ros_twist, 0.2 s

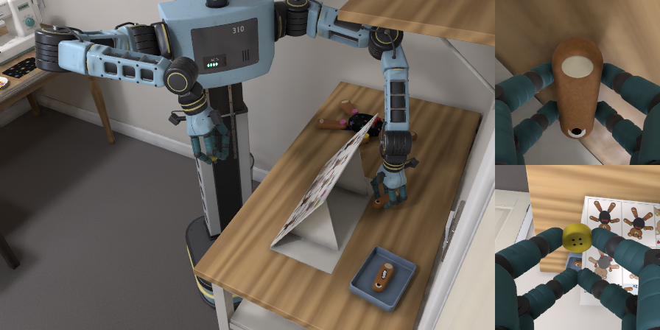R 445 -128 337, 21 23 -95, -75 66 0, 17, tips 19 -17 130, 19 17 130, -19 6 127, -19 -6 127. L 487 375 42, 0 4 -100, 100 10 1, 28, tips 19 22 130, 19 -22 131, -19 -21 131, -19 21 130. Base. Camera 1288 -294 1032, -73 21 -65, 31 95 -5

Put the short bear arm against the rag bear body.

right_twist: {linear: {x: 0.000, y: 0.000, z: 0.000}, angular: {x: 0.00, y: 0.00, z: 0.00}}
right_gripper: {position: 0.002}
right_thumb: {thumb_x: 0.000, thumb_y: 0.000, thumb_z: 0.000}
right_index: {index_x: 0.000, index_y: 0.000, index_z: 0.000}
right_middle: {middle_x: 0.000, middle_y: 0.000, middle_z: 0.000}
right_ring: {ring_x: 0.000, ring_y: 0.000, ring_z: 0.000}
left_twist: {linear: {x: -0.008, y: 0.035, z: 0.116}, angular: {x: -0.03, y: 0.02, z: 0.05}}
left_gripper: {position: 0.013}
left_thumb: {thumb_x: 0.000, thumb_y: 0.000, thumb_z: 0.000}
left_index: {index_x: 0.000, index_y: 0.000, index_z: 0.000}
left_middle: {middle_x: 0.000, middle_y: 0.000, middle_z: 0.000}
left_ring: {ring_x: 0.000, ring_y: 0.000, ring_z: 0.000}
cmd_vel: {linear: {x: 0.000, y: 0.000}, angular: {z: 0.00}}
